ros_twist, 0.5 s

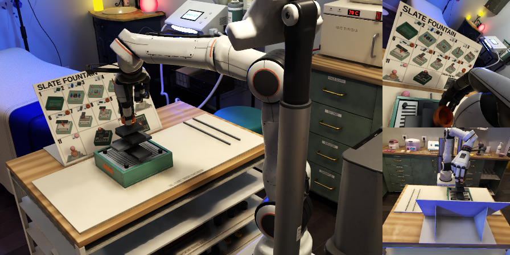R 622 70 191, 1 2 -100, 85 -52 0, 37, tips 22 36 176, 34 94 178, 9 95 177, -14 61 80, -31 59 72. Base. Camera -447 727 740, 68 -59 -43, -67 -74 -5

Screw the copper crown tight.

twist: {linear: {x: 0.001, y: 0.000, z: -0.002}, angular: {x: 0.00, y: 0.00, z: -1.59}}
gripper: {position: 0.022}
thumb: {thumb_x: 0.000, thumb_y: 0.000, thumb_z: 0.000}
index: {index_x: 0.000, index_y: 0.000, index_z: 0.000}
middle: {middle_x: 0.000, middle_y: 0.000, middle_z: 0.000}
ring: {ring_x: 0.000, ring_y: 0.000, ring_z: 0.000}
little: {little_x: 0.000, little_y: 0.000, little_z: 0.000}
cmd_vel: {linear: {x: 0.000, y: 0.000}, angular: {z: 0.000}}
